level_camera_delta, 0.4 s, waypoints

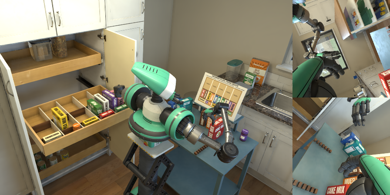R 498 1013 1418, 18 98 11, -53 0 85, 61, tips 15 9 124, 23 85 126, 6 85 126, -10 40 66, -21 39 59. L 324 997 1680, 94 34 6, -6 0 100, 62, tips 15 -8 124, 24 -85 126, 7 -85 126, -10 -40 66, -21 -39 60. Base. Camera 2153, 2 50 86, 100 -4 0

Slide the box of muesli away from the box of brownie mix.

R498499499500500500499t500500500i500500500m500500500r500500500l501500499 L498499499500500500499t500500500i500500500m500500500r500500500l500500500 B523488414
